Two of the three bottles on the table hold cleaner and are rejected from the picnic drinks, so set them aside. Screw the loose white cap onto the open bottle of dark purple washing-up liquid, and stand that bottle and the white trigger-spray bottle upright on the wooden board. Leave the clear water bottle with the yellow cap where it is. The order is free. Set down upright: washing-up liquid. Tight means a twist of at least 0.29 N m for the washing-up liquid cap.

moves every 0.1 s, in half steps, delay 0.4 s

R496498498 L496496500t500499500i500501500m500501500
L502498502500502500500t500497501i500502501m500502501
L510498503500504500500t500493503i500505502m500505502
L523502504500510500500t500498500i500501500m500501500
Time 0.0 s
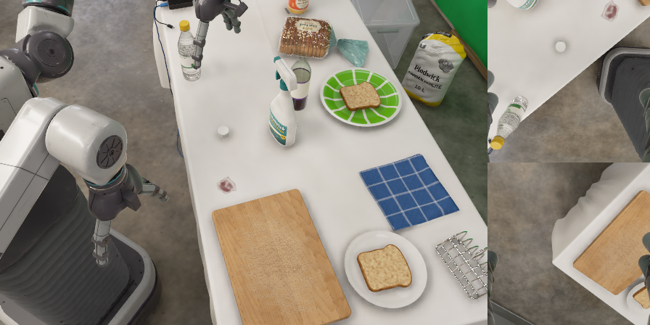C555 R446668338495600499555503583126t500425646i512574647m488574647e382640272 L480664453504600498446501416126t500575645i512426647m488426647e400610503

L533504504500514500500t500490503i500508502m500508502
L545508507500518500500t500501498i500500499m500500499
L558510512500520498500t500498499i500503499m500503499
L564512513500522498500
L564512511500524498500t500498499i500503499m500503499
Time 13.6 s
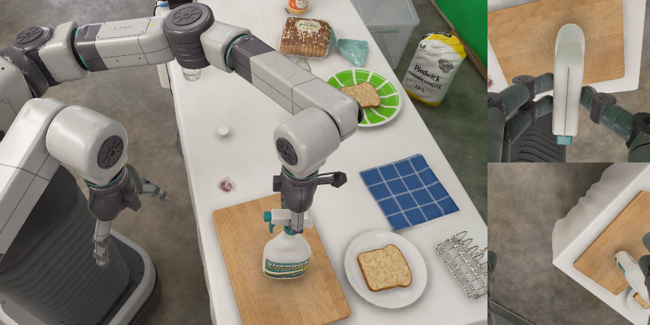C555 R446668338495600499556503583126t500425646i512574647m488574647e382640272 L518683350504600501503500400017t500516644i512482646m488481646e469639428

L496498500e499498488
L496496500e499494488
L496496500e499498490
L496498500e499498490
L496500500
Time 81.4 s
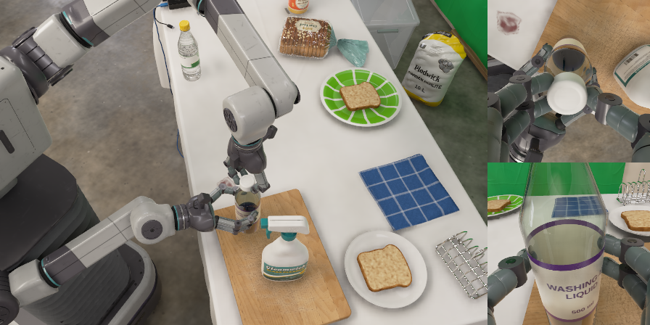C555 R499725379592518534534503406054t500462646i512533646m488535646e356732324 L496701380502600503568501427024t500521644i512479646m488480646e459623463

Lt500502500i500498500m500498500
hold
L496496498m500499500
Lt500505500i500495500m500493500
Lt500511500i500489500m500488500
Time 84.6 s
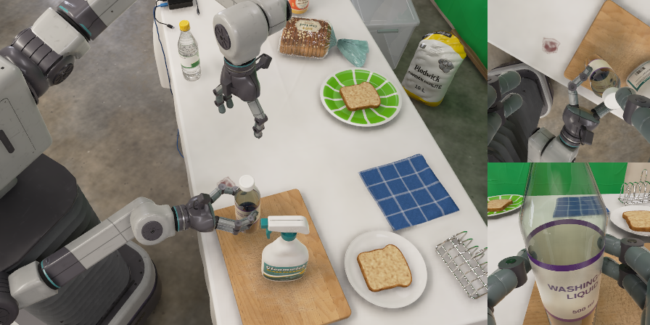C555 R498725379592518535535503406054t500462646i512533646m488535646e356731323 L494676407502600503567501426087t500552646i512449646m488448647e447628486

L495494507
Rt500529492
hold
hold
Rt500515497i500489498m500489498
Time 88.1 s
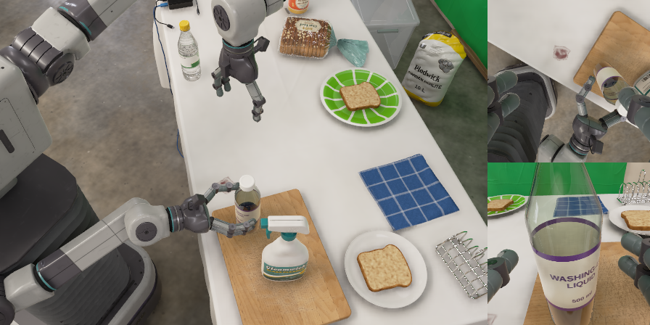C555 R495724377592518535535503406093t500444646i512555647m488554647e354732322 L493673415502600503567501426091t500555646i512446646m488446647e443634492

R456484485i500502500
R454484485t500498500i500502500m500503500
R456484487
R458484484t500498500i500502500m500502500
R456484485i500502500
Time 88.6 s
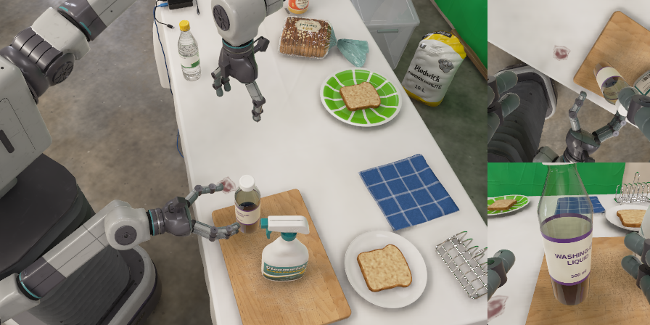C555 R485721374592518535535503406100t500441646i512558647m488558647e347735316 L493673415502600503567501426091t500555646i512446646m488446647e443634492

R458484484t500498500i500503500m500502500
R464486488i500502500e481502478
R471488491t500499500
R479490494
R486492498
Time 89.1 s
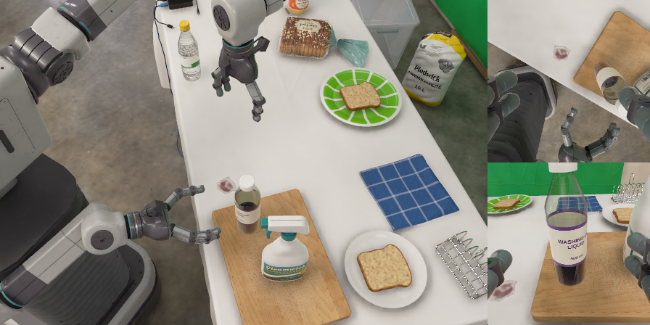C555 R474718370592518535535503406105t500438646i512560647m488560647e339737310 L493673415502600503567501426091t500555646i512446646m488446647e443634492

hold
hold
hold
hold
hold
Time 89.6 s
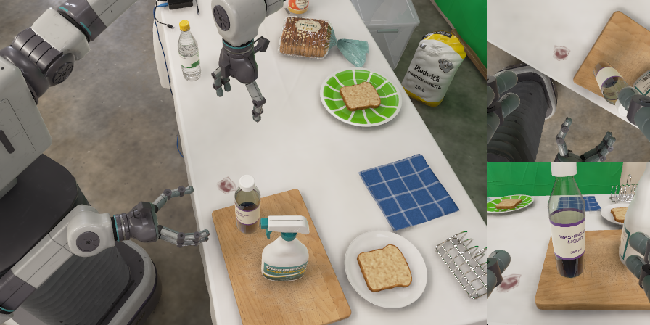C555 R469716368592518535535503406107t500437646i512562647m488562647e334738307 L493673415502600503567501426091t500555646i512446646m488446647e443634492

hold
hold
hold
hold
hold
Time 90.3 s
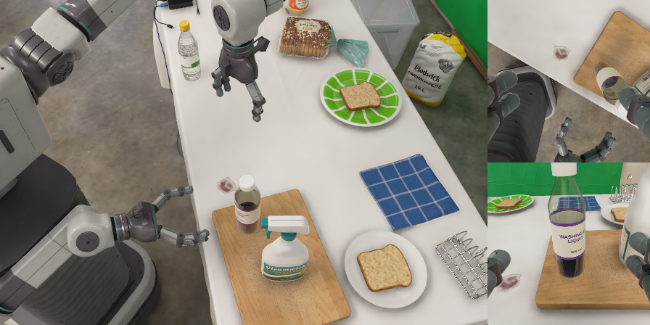C555 R469716368592518535535503406107t500437646i512562647m488562647e334738307 L493673415502600503567501426091t500555646i512446646m488446647e443634492

done
